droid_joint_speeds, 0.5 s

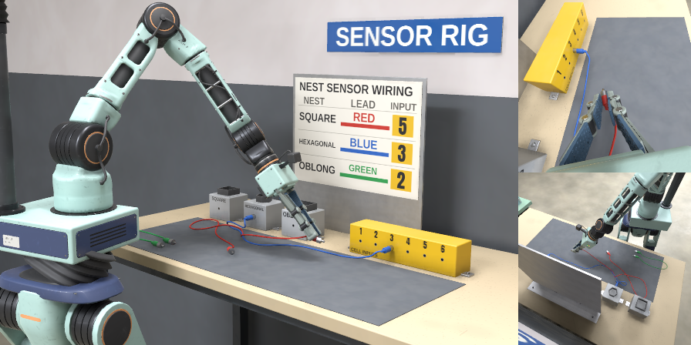R joints 7 37 -35 120 118 -12 110, 363 -420 73, 1 -62 -78, -99 -10 7, 13. Torso joints 382. Base. Camera -1170 -1139 517, 86 48 -17, 49 -87 0

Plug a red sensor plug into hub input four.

[0.53, 0.15, -0.15, -0.23, -0.34, 0.93, -0.58, 1.00, -0.001, 0.000, 0.000, 0.000]
